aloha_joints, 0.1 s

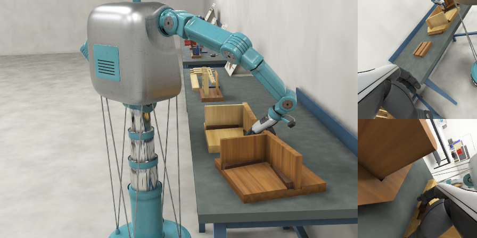R joints -1 78 -51 53 -43 73 -13, 153 -583 44, 32 15 -94, -64 76 -10, 96, tips 15 -12 123, 21 104 125, 4 106 126. L joints 8 52 8 97 85 -89 -60, 381 400 216, 0 0 -100, -42 91 0, 52, tips 16 -13 124, 21 -80 125, 4 -80 125. Torso joints 479. Base. Camera -1233 -1508 679, 67 68 -30, 70 -71 -4
[0.133, 0.900, 0.142, 1.691, 1.482, -1.551, -1.047, 0.54, 0.016, -0.013, 0.124, 0.021, -0.080, 0.125, 0.004, -0.080, 0.125, -0.013, 1.359, -0.884, 0.931, -0.748, 1.282, -0.219, 1.00, 0.015, -0.012, 0.123, 0.021, 0.104, 0.125, 0.004, 0.106, 0.126, 0.479, 0.000, 0.000, 0.000]

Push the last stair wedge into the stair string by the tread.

[0.133, 0.900, 0.142, 1.690, 1.483, -1.551, -1.047, 0.55, 0.016, -0.013, 0.124, 0.021, -0.080, 0.125, 0.004, -0.080, 0.125, -0.004, 1.347, -0.876, 0.936, -0.737, 1.284, -0.228, 1.00, 0.015, -0.012, 0.123, 0.021, 0.106, 0.124, 0.004, 0.107, 0.126, 0.479, 0.000, 0.000, 0.000]
